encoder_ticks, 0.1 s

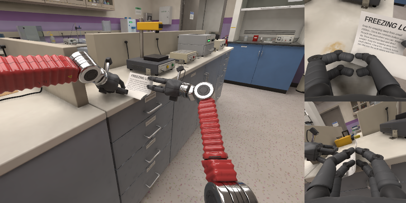R joints 61 -1 7 80 59 -64 61, 795 -106 984, 69 73 0, 70 -66 -29, 0, tips 19 -8 148, 18 7 148, -18 7 149, -18 -8 148. L joints 121 20 -110 72 -98 37 -51, 813 40 953, 72 -34 -61, -42 -91 1, 2, tips 0 7 146, 18 -11 108, -18 -11 109, -18 11 108. Torso joints 252. Camera 178 -14 1203, 88 -14 -45, -15 -99 0
2741,2037,2130,2960,2721,1322,2739,0,19,-8,148,18,7,148,-18,7,149,-18,-8,148,3430,2279,798,2865,929,2472,1464,2,0,7,146,18,-11,108,-18,-11,109,-18,11,108,252

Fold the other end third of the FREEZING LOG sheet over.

2729,2058,2092,2985,2736,1347,2575,0,18,8,140,18,-15,137,-18,-16,137,-18,14,138,3426,2277,797,2862,932,2473,1461,8,-2,13,148,18,-11,108,-18,-12,108,-18,12,108,252
